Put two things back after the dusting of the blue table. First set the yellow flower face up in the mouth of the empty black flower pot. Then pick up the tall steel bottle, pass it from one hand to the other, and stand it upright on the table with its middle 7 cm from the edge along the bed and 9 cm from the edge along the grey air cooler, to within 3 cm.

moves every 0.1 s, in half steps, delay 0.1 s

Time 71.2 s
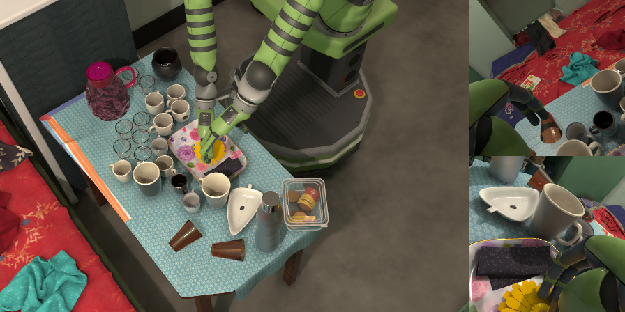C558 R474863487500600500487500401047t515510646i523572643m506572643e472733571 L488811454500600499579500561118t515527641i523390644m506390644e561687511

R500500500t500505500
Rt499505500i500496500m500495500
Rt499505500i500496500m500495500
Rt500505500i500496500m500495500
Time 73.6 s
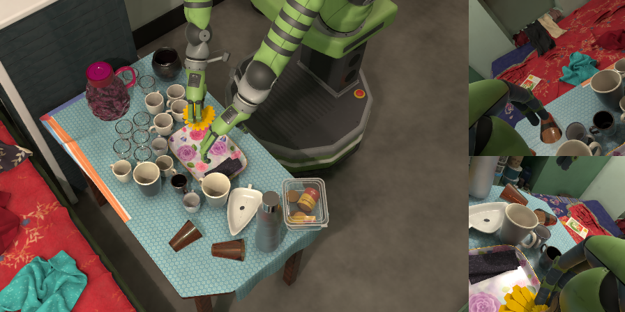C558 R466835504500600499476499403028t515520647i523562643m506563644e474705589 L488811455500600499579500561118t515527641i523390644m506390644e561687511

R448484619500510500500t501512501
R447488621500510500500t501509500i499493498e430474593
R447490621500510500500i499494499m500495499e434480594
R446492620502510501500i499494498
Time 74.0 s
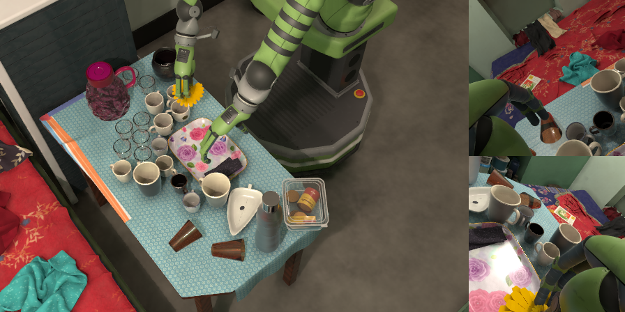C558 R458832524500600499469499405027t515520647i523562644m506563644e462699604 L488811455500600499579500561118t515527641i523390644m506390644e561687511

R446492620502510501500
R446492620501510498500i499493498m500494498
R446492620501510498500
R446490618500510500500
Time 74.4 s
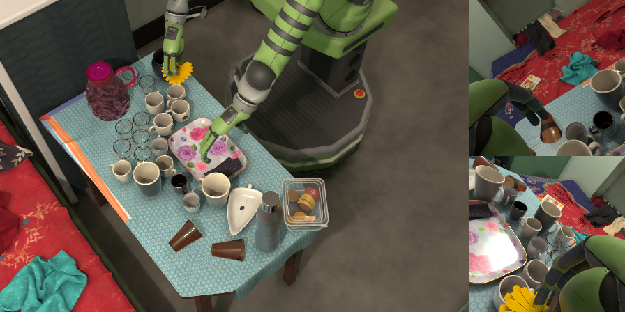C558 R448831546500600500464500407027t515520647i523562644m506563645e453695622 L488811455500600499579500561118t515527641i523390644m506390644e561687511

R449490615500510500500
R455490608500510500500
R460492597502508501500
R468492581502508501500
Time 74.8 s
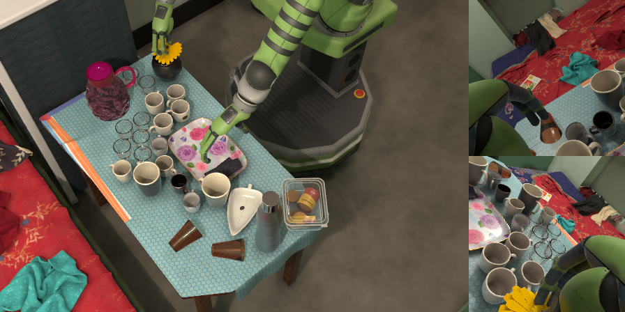C558 R439829566500600499458499409027t515520647i524562644m506563645e449693640 L488811455500600499579500561118t515527641i523390644m506390644e561687511

R476494560
R487496534
R496498515
hold
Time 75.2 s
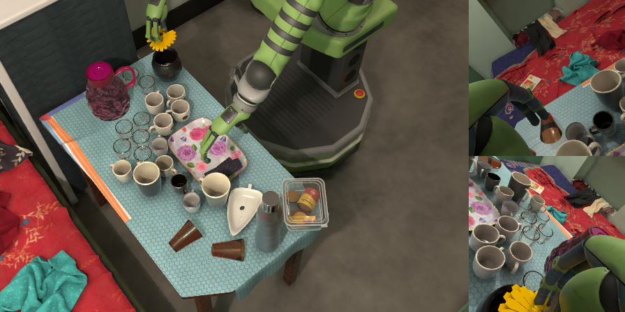C558 R434828578500600500455500411027t515520647i524562644m506563645e449691650 L488811455500600499579500561118t515527641i523390644m506390644e561687511

hold
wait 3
R501498498
hold
hold
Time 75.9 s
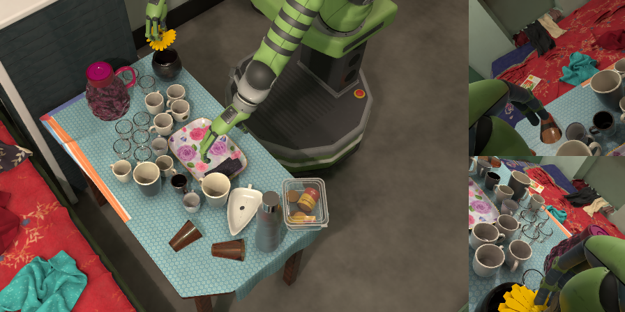C558 R434828578500600500455500411027t515520647i524562644m506563645e450691650 L488811455500600499579500561118t515527641i523390644m506390644e561687511

hold
R506514487
R509528473
R511540468e465536460
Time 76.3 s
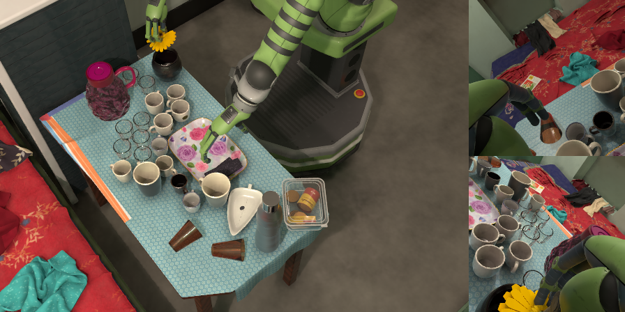C558 R434829577500600500455500411027t515520647i524562644m506563645e449692649 L488811455500600499579500561118t515527641i523390644m506390644e561687511

R510538472
R508536479
R506532485
R504530491498500499500
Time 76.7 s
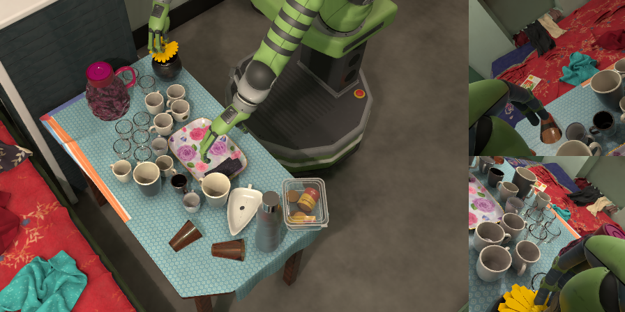C558 R436837571500600500455500411027t515520647i524562644m506563645e443699641 L488811455500600499579500561118t515527641i523390644m506390644e561687511

R505528495
R504528499
R502526499
R502516501
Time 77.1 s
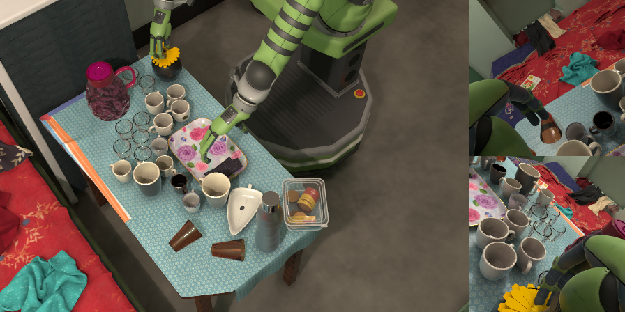C558 R436842570500600500455500411027t515520647i524562644m506563645e440702639 L488811455500600499579500561118t515527641i523390644m506390644e561687511

hold
R502500501
hold
hold
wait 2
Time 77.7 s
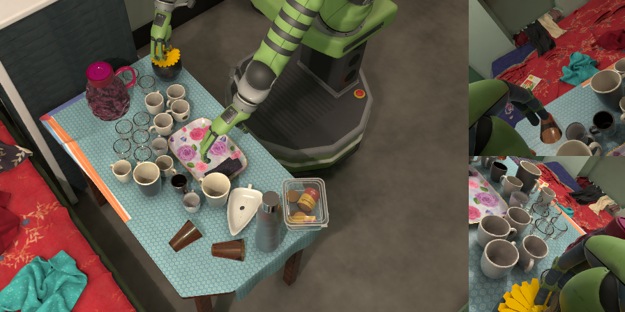C558 R436843570500600499455500411027t515520647i524562644m506563645e438705638 L488811455500600499579500561118t515527641i523390644m506390644e561687511

R501496502t500507500i499495498m500495498 Lt500498501i500502500m500501500
R501494502t500501501i499500499m500500499 Lt500491503i500506501m500503500
R501490502t500493500i500507499m500506499 Lt500497501i500502500m500501500
R501484502t500491500i500508500m500507499 Lt500502499i500499500
R501472502t500492499i500508500m500507499
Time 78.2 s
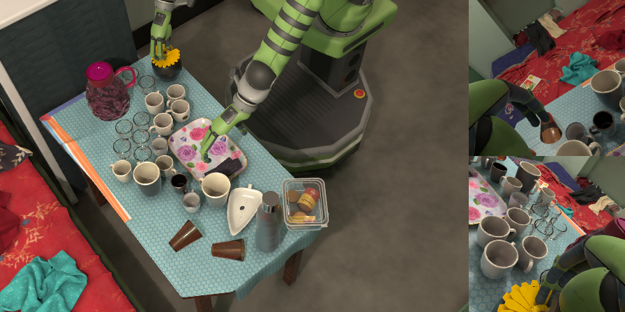C558 R436842570500600499455500411035t515516647i523566643m506567644e439704639 L488811455500600499579500561115t515522643i523393644m506391644e561687511

R501460502i500503500m500503500 L506494502499498502500
R501448502 L530478506496486509500t500501500
R499440502500502500500 L560458510492472516500
R493432486492512500500 L587446506489460526500
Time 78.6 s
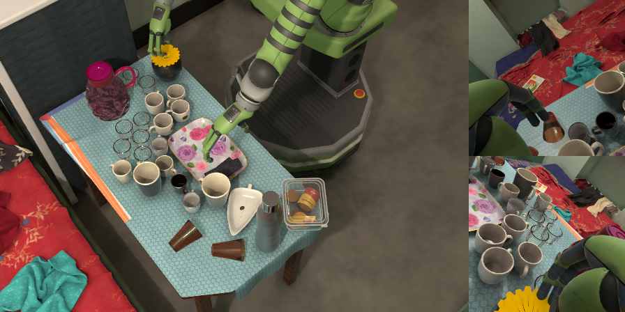C558 R436834570500600499455499411045t515511646i523571644m506571644e445697642 L492808455495600497574505567118t515527641i523392644m506391644e565684514

R488426466484522500500 L605450495489456532500
R484426444475530500500 L615474479490456539500
R482424429471532499500 L621496466491456541500
R479428414468534498500 L620512459493458544500
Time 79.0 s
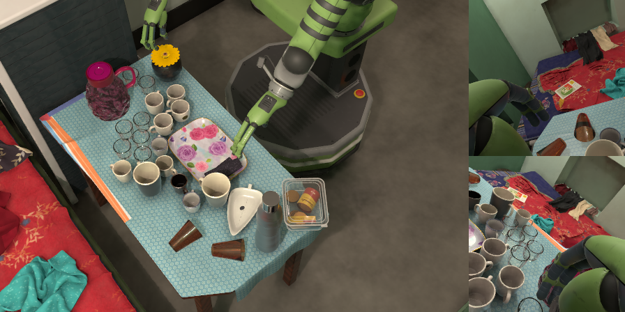C558 R434823563499599489443491418045t515511646i523571644m506571644e449692644 L508802452478597488554522582118t515527641i523392644m506391644e579680517

R480430402468534498500 L619518457496460547500e543516470
R480436387466534495500 L614520452497462549500
R483440376467532493500 L607522446499464551500
R485450370467530493500 L596524441499466551500
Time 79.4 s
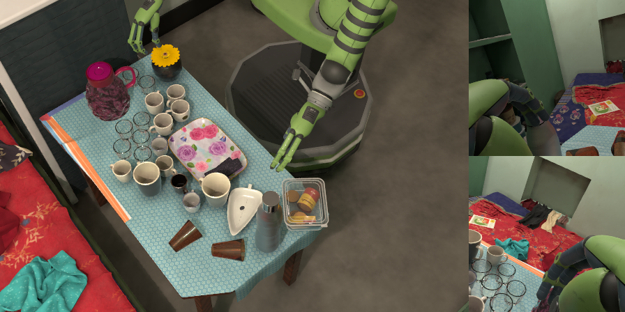C558 R430809541498595468426477437045t515511646i523571643m506571644e451692639 L529805441453585476520536591118t515527641i523392644m506391644e590683510

R485456368469530492500e484534434 L585526438501468552500
R486460372469530492500 L571530436503472550500
R489456377468530489500 L559534435503474550500
R492452382468530489500 L544544435504478547500
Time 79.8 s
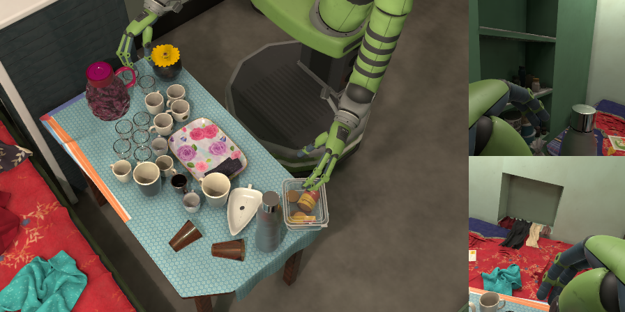C558 R427803519495588453416471455045t515511646i523571643m506571644e449696630 L540809430436570469494536593118t515527641i523392644m506391644e590690501

R493448386468532489500 L531552436505482543500
R495446393465534491500 L518562439506486539500
R500444399465534491500 L507570442507488535500
R502444407465536491500 L493576447507492529500
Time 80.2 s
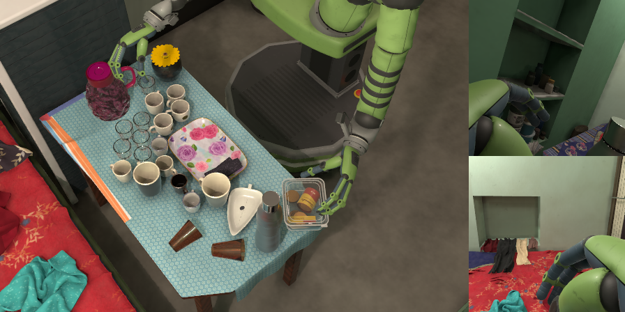C558 R425793498490578438407471479045t515511646i523571643m506571644e449702617 L544817418423553464476528593118t515527641i523392644m506391644e589705486

R504444416467536491500 L482576450506496522500
R506448438471534492500 L471566453506502516500
R509454459475528493500 L464552457506508508500
R508466479485518496500 L473530470
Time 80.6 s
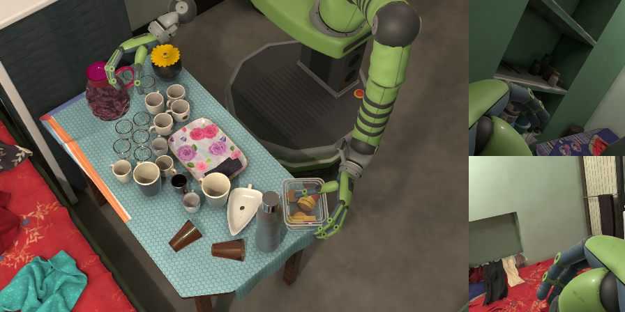C558 R425783483479565427404474504045t515511646i523571643m506571644e452707606 L540830409417544465472520594118t515527641i523392644m506391644e587721475

L485510486502504501500
L494500498
hold
hold
hold
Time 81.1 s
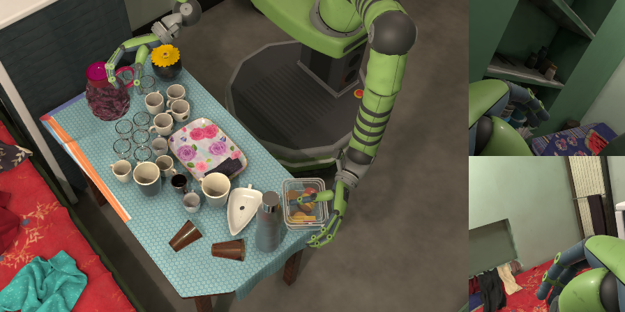C558 R426780481476562425404475511045t515511646i523571643m506571644e454707603 L538833406416544468474519595118t515527641i523392644m506391644e585726473

hold
L501494502
R499498504 L501494504
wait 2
L499496502
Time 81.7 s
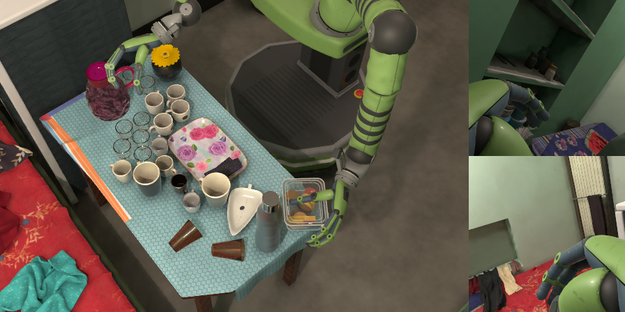C558 R425780481476562426404475511045t515511646i523571643m506571644e454707603 L538833406416544468474519595118t515527641i523392644m506391644e585726473

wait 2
L481508503e481510495
L460520504
R499498504 L438532506
L430536506
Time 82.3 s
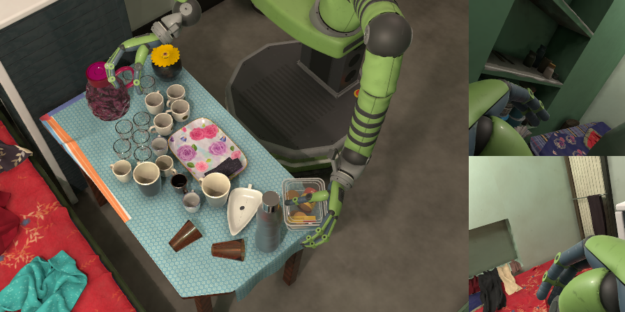C558 R425780481476562426404475511045t515511646i523571643m506571644e454707603 L533835406416544468474519595118t515527641i523392644m506391644e583727472

L426538505
L429538504
L437534504
L449526505
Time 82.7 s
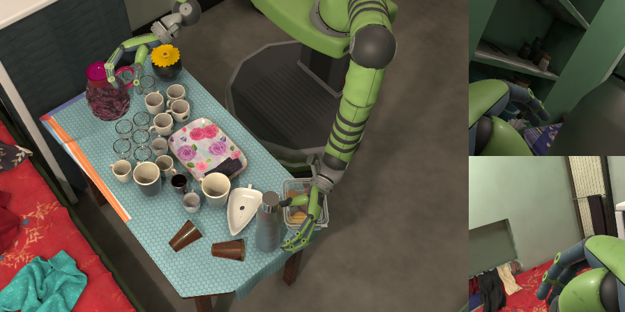C558 R425780481476562426404475511045t515511646i523571643m506571644e454707603 L520842407416544468474519595118t515527641i523392644m506391644e576734470

L468514504
hold
hold
hold
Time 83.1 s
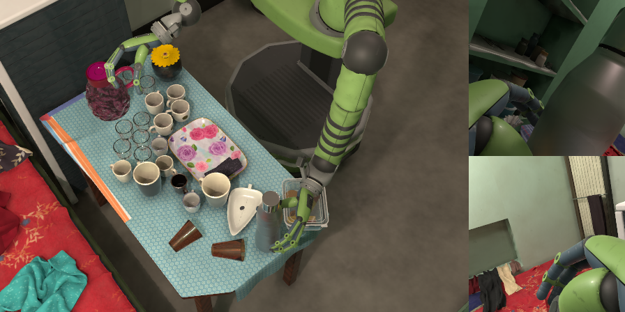C558 R425780481476562426404475511045t515511646i523571643m506571644e454707603 L515845407416544468474519595118t515527641i523392644m506391644e572738469

Lt500499501i500502500m500503500
L499498504t500493502i500507500m500508500
Lt500488502i500511500m500512500
Lt500489504i500511500m500512500
Lt500485501i500511500m500512500
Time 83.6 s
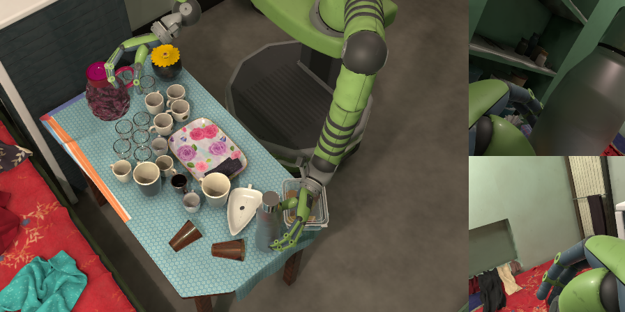C558 R425780481476562426404475511045t515511646i523571643m506571644e454707603 L515845407416544468474519595102t515518643i523401644m506401644e571738469

Lt500485501i500511500m500512500
Lt500491498i500511500m500512500
Lt500500498i500512500m500512500
Lt500498497i500512500m500512500
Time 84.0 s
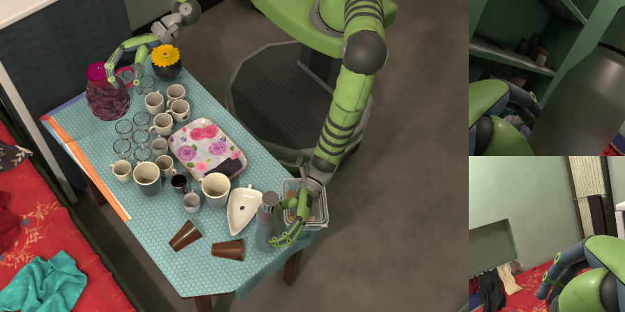C558 R425780481476562426404475511045t515511646i523571643m506571644e454707603 L515845407416544468474519595075t515506647i523415644m506417644e571738469

Lt500507498i500505500m500505500
Lt501497502i500503499m500501499
Lt501480505i499511497m500505497
Lt501463505i498519495m500509497
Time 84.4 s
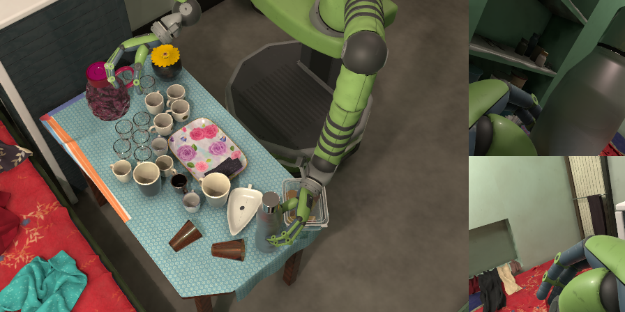C558 R425780481476562426404475511045t515511646i523571643m506571644e454707603 L515845407416544468474519595073t515509644i523421644m506422644e571738469

Lt501462505i498522495m500511497
Lt502466503i498524494m500514496
Lt502470502i498525494m500515496
L499498504i498526493m499516496
L497498503m499515496
hold
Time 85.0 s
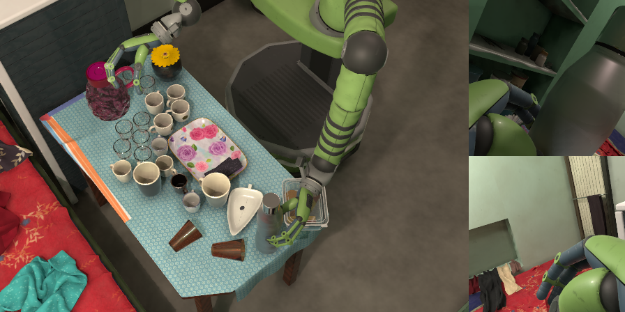C558 R425780481476562426404475511045t515511646i523571643m506571644e454707603 L515845408416544468474519595065t514500647i523420644m506420644e571738469

L497500505
hold
L498500506
hold
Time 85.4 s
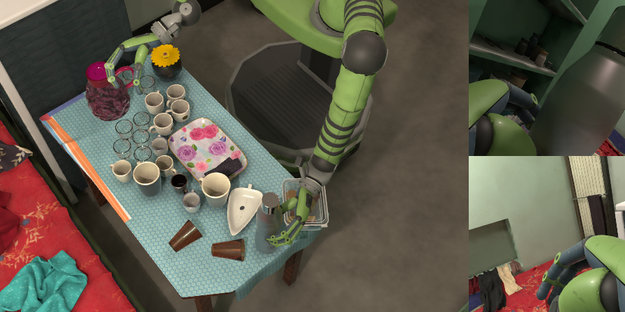C558 R425780481476562426404475511045t515511646i523571643m506571644e454707603 L514845408416544468474519595065t514500647i523420644m506420644e571738469

L499500504
hold
L499500504
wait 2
Rt500494499i500506500m500506500 L501482502500506500500
Rt500488498i500511500m500511500 L502460501500512500500
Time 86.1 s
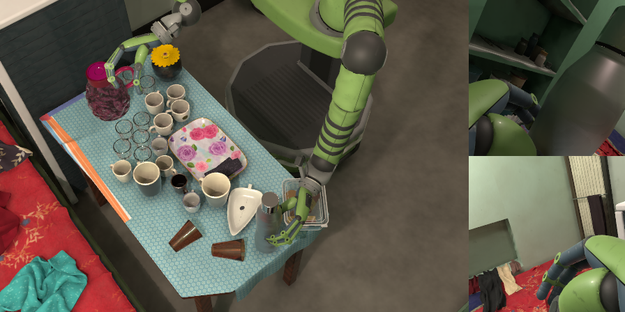C558 R425780481476562426404475511045t515511646i523571644m506571644e454707603 L514845408416544468474519595065t514500647i523420644m506420644e571738469

Rt500484497i500516500m500515500 L503428497500520500500
Rt500482497i500517500m500516500 L499406496500526500500
Rt500484500i500517500m500517500 L492390500500534500500t502471502i498526494e531422531
Rt501489501i500516500m500516500 L481386508500542500500e528424534
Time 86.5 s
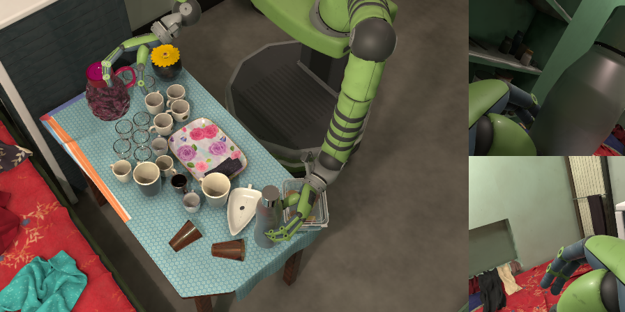C558 R425780481476562426404475511088t515490644i523594644m506593644e454707603 L513831408412544482489519598065t514500647i523420644m506420644e576726473

Rt500488499i500510500 L464394519500546500500
Rt500490497 L448412532500546500500
Rt500494498 L427440549500546500500
L410462559498544499500
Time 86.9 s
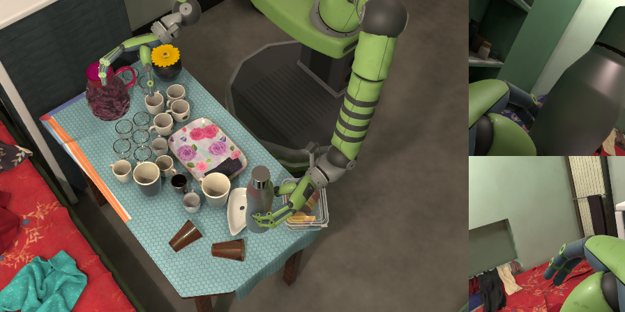C558 R425780481476562426404475511109t515479643i523603644m506603644e454707603 L507816413410544504513519597066t514501647i523420644m506420644e579718477

L398480566498544499500
L389488566500542500500
L387494569499542502500
L388496570499540502500
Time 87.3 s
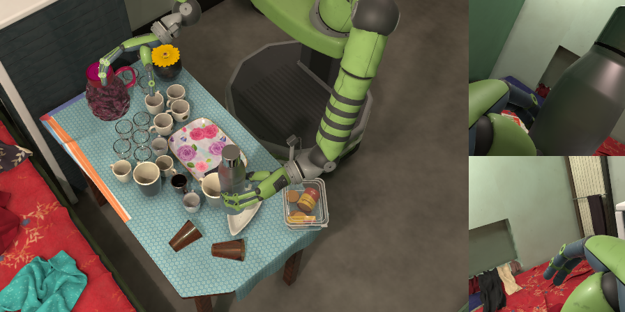C558 R425780481476562426404475511110t515479643i523603644m506603644e454707603 L489813426414544527539519590066t514501647i523420644m506420644e575717478

L390496570500540500500e438524498
L390494570500540500500t503471502m500515496e434524501
L388494572500540500500
L387494574500540500500
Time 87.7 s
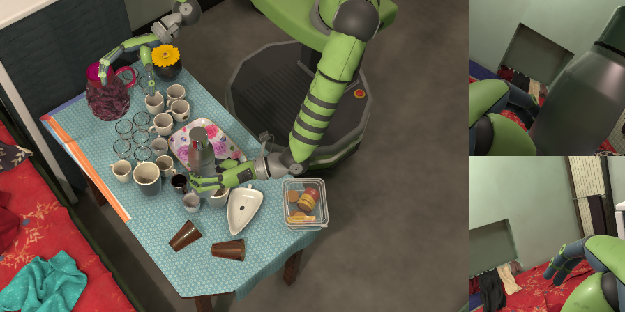C558 R425780481476562426404475511110t515479643i523603644m506603644e454707603 L470813440424544548560519578067t514502646i523420644m506420644e565721478

R501498502 L385494575500540500500
L385496575500542500500
L383496575499540502500
L384498573498540501500
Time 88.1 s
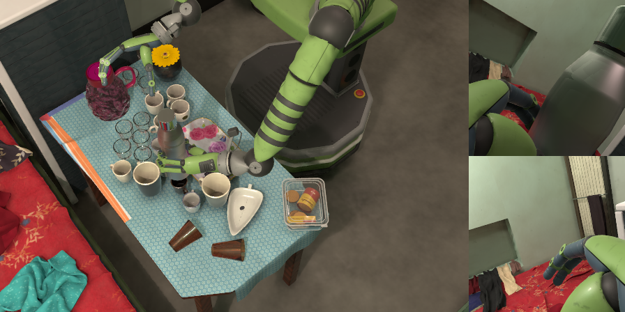C558 R425780481476562426404475511110t515479643i523603644m506603644e454707603 L450813454439543566578519560067t515502646i523420644m506420644e552727479

L391498568498536501500
L401498563498534499500
L420498553500528500500
L439498542500522500500
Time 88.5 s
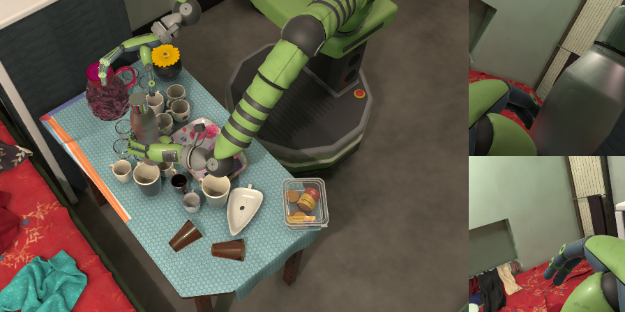C558 R425780481476562426404475511110t515479643i523603644m506603644e454707603 L432813467455544578589519541067t515502646i523420644m506420644e537737482

L464498526
hold
hold
hold
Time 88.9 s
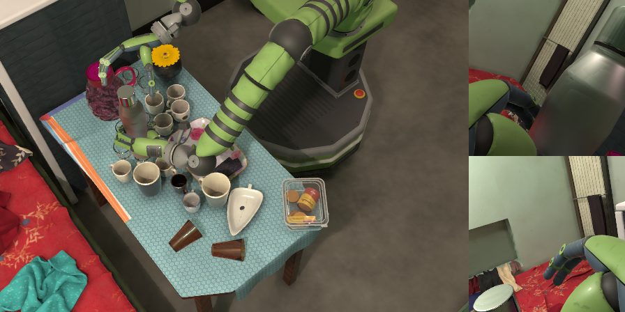C558 R425780481476562426404475511110t515479643i523603644m506603644e454707603 L426813471461544581592519534067t515502646i523420644m506420644e530743485

hold
hold
Lt502471503i498525493
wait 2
R502516486
R502534469
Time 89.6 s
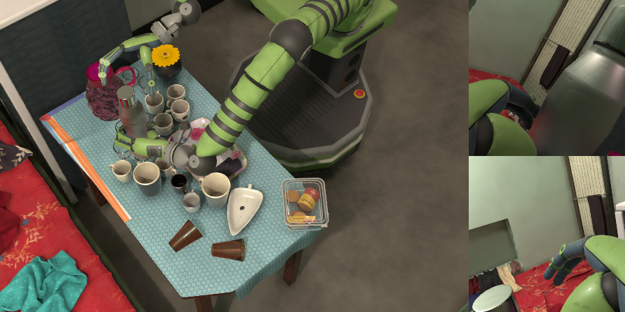C558 R425780481476562425404475511110t515479643i523603644m506603644e454707603 L426813471461544581592519534067t515502646i522420644m506420644e530743485

R502550453e495556449
R503552449
R504548453
R504540462
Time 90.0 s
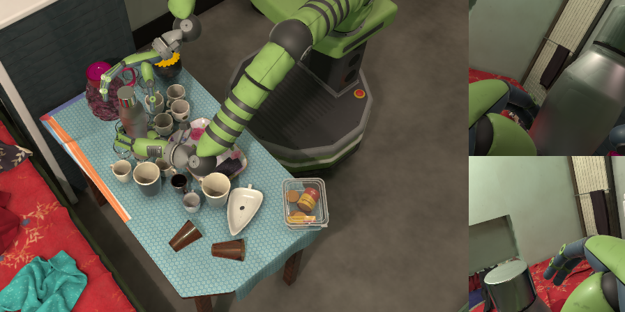C558 R425789473476562426404476511110t515478643i523604644m506603644e454714596 L426813471461544581592519534067t515502646i522420644m506420644e530743485

R504524476
hold
hold
hold
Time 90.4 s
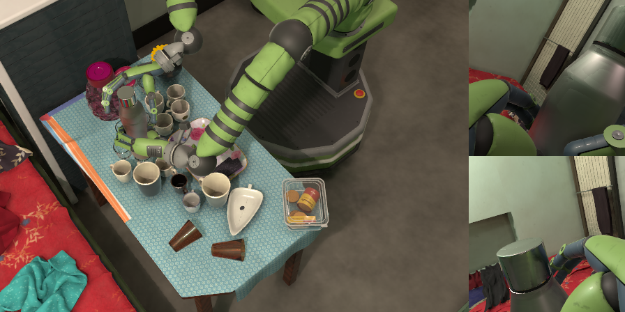C558 R426793468476562426404475511110t515478643i523604644m506603644e454720590 L426813471461544581592519534067t515502646i522420644m506420644e530743485

hold
R499498502t500505500i500494500m500494500
Rt500507502i500489500m500489500
R502500501t500510500i500488500m500488500
R502500501t500509500i500488500m500488500
Rt500507499i500488500m500488500
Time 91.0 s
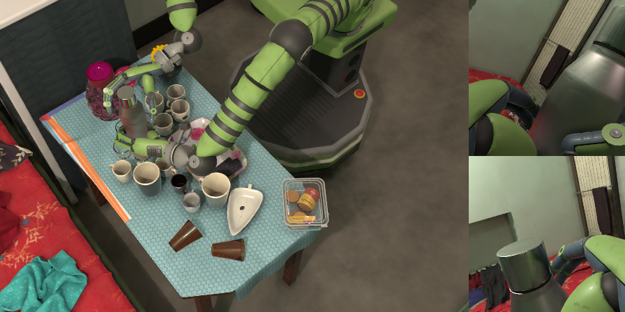C558 R426793468476562426404475511088t516488644i523591644m506591644e454721590 L426813471461544581592519534067t515502646i522420644m506420644e530743485

R500498500t499507500i500488500m500488500
R502500499t500508499i500488500m500488500
Rt500498499i500495500m500495500
Rt500512504i499491498m500495498
